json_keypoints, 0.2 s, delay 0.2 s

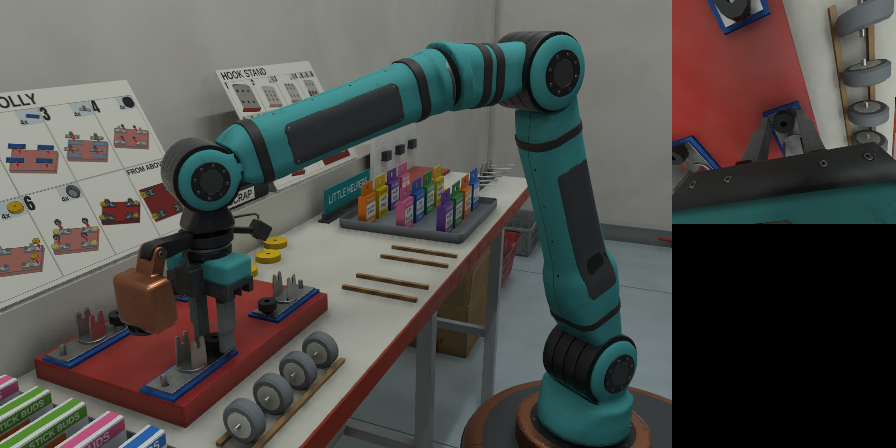R 512 592 56, 0 0 -100, -99 15 0, 36. Base. Camera 38 1196 447, 41 -86 -30, -90 -43 -2
{"arm": {"points": [511.6, 592.1, 176.1, 539.3, 588.2, 56.1, 484.4, 596.4, 56.0]}, "base": [0.0, 0.0, 0.000]}

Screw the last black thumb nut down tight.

{"arm": {"points": [512.6, 592.4, 175.8, 530.2, 586.1, 55.8, 494.7, 598.2, 55.8]}}
